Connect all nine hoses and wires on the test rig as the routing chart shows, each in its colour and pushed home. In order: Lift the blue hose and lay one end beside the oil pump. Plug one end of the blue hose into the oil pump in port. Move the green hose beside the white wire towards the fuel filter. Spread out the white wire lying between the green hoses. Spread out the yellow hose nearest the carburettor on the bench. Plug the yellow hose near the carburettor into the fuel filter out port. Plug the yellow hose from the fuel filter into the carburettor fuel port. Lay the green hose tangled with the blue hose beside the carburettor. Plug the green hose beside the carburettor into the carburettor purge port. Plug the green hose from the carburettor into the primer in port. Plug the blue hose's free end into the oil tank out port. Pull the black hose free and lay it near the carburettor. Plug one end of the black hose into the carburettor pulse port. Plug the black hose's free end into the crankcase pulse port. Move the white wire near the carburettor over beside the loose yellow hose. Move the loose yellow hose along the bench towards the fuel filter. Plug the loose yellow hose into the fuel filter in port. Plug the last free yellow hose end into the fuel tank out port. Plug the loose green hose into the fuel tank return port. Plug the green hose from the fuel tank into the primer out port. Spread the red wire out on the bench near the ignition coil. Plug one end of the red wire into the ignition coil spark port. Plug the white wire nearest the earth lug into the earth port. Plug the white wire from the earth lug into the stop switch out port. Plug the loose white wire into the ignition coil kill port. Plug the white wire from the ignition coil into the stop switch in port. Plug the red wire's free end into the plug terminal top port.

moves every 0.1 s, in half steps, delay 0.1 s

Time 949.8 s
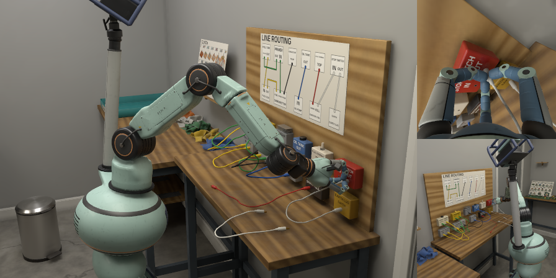C518 R605642578586541530461591486007t500494628i511507632m487505632e496560596

R494498499
R492498498i475487473m529492473
Ri475487472m529492471
hold
hold
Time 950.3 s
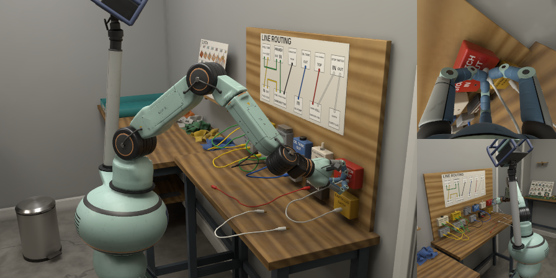C518 R604642578586541531462591486006t500493629i511507632m487504633e495560596

hold
R497498497t500503499i485492487m516494487
R497496497t500501500i499500500m501500500
R495482497t500498500i502501500m498501500
R491468496t500495500i504503500m496502500
R483458494500500502500t500487502i508505499m492506499
R475458492498500508500t500488502i507504500m494506500
R462456487494500517500t500490502
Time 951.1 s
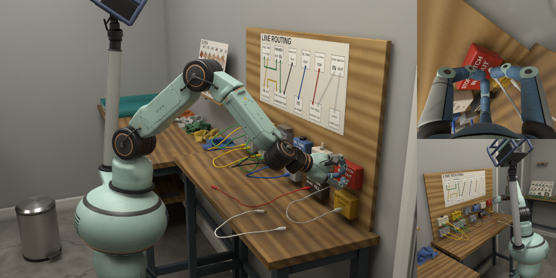C518 R602636577586541530461591486015t500488630i515509632m483506633e492556597

R449456482490500524500t500497501i500499500m501501500
R440462477489498530500t500500501i499499500
R434472476490498533500t500501501
R428484472490500533500m501500500
R430492475488500532500
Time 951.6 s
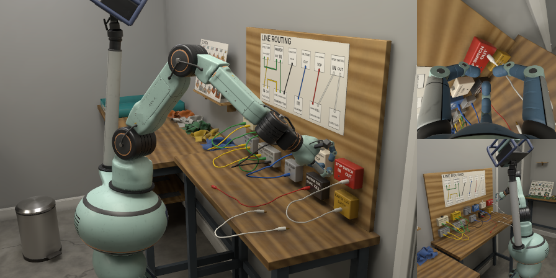C518 R588626572575561527442579479025t500480632i518510632m482510632e481545601

R445496481490500526500
R462498487493500519500
R481500493497500512500
hold
R500500500
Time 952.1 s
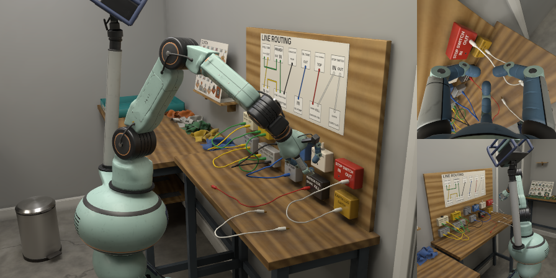C518 R574625567561576521428565474025t500480633i518510632m482510632e475541603

hold
hold
B495505500
B488513500
B481521500
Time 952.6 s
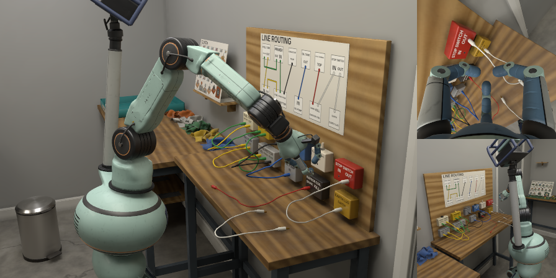C518 R573626567560577521427564474025t500480633i518510632m482510632e474541604

B476527500
B475528500
B478524500
B483518500
B491510500
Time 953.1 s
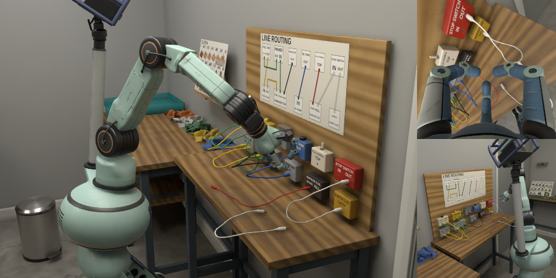C518 R556625576561577521428564474025t500480633i518510632m482510632e459541612

hold
hold
hold
hold
hold
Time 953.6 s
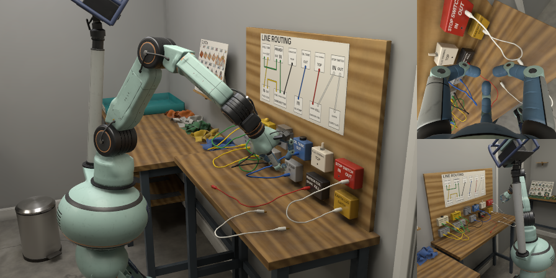C518 R555626577560577521428564474025t500480633i518510632m482510632e456541613

hold
hold
R488510507
R473520516
R460536529500500498500
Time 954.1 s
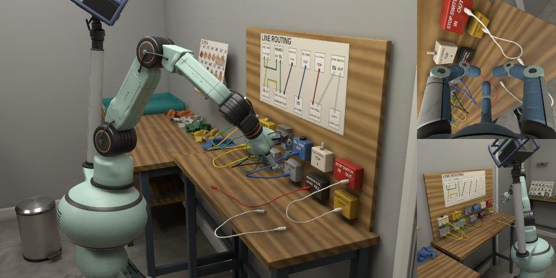C518 R553627578560577521428564474025t500480633i518510632m482510632e455541614

R451554540
R442576546
R439588547502498500500
R437594547
R438596545
